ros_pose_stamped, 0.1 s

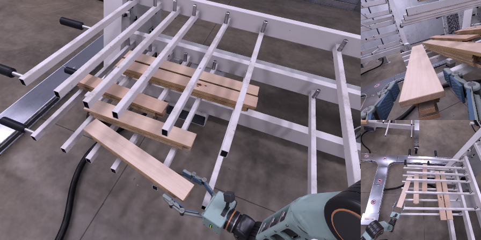R 350 548 44, 25 96 -14, 97 -26 0, 94. Camera 27 466 744, 63 19 -75, 36 -93 7
pose: {position: {x: 0.3498, y: 0.5479, z: 0.0444}, orientation: {x: -0.598, y: -0.461, z: -0.520, w: 0.400}}
gripper: {position: 0.0944}

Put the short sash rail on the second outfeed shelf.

pose: {position: {x: 0.3504, y: 0.5515, z: 0.0439}, orientation: {x: -0.603, y: -0.465, z: -0.514, w: 0.394}}
